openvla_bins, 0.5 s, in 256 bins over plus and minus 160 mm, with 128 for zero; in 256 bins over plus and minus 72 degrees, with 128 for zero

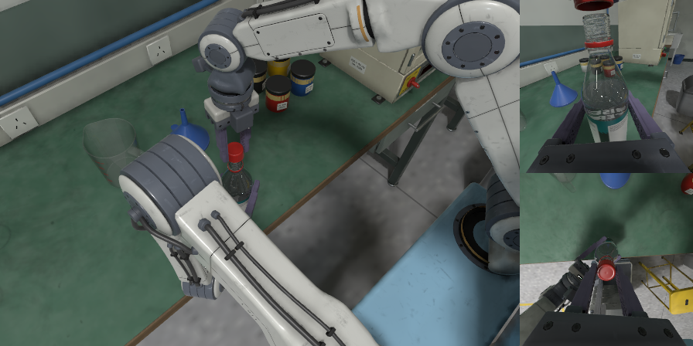R -47 -43 727, -2 56 83, 84 -44 32, 34. L -46 21 849, 21 -66 72, 98 19 -11, 66. Camera 845, 2 -56 -83

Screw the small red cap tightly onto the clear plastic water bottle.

128 133 136 128 128 128 0 128 128 128 128 128 128 182
